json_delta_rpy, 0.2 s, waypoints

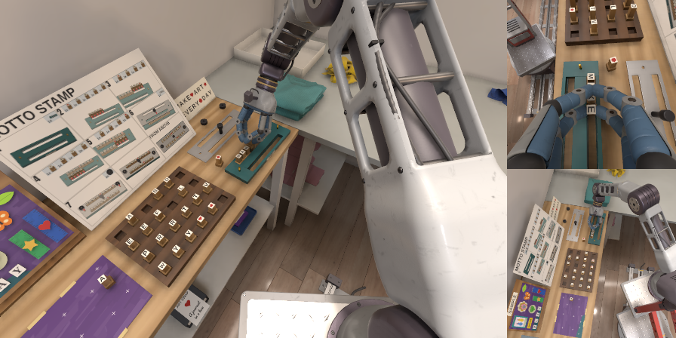R 801 230 56, -49 30 -82, 52 85 0, 0, tips 18 -3 146, 18 7 146, -18 11 146, -18 -13 146. Base. Head 2 52. Camera 278 193 578, 61 2 -79, 4 -100 0

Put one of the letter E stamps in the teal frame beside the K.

{"arm": {"position": {"x": 0.5, "y": 0.0, "z": -1.0}, "rotation": {"roll": 0.0, "pitch": 0.2, "yaw": 0.0}, "thumb": {"thumb_x": 0.0, "thumb_y": 15.5, "thumb_z": -8.9}, "index": {"index_x": 0.0, "index_y": -23.1, "index_z": -13.0}, "middle": {"middle_x": 0.0, "middle_y": -22.7, "middle_z": -11.7}, "ring": {"ring_x": 0.0, "ring_y": 23.1, "ring_z": -11.6}}, "base": {"forward": 0.0, "left": 0.1, "turn_left": 0.0}, "head": {"pan": 0.1, "tilt": 0.0}}
